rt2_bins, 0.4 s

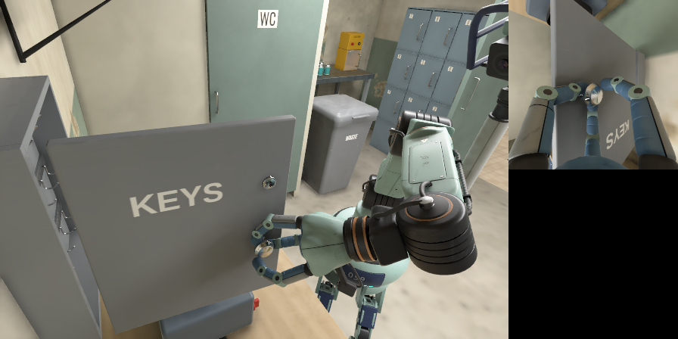R 533 -264 1344, -6 -86 -50, 84 -32 44, 20, tips 0 -18 144, 21 8 146, -12 6 144. Camera 865 -179 1707, -81 -25 -53, -32 94 5

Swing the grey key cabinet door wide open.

0 141 136 127 125 126 116 247 129 128 128 128 128 128 129 130 128
